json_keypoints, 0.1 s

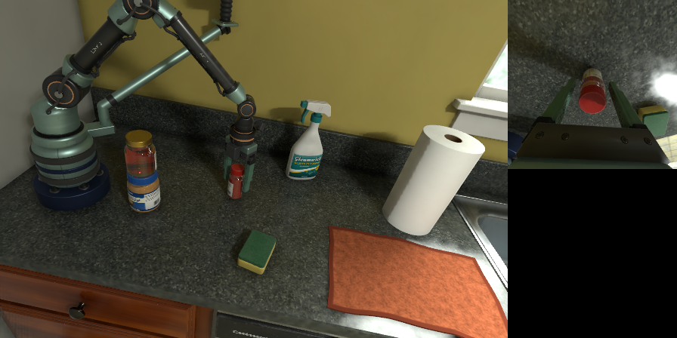R 228 374 53, 0 0 -100, 98 22 0, 64. Camera 764 -53 583, -61 55 -57, 60 79 13
{"arm": {"points": [228.6, 374.8, 173.3, 187.0, 365.1, 53.5, 269.4, 383.5, 53.2]}}

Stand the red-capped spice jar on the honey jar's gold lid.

{"arm": {"points": [228.8, 374.7, 173.3, 189.5, 365.6, 53.5, 267.1, 382.9, 53.1]}}
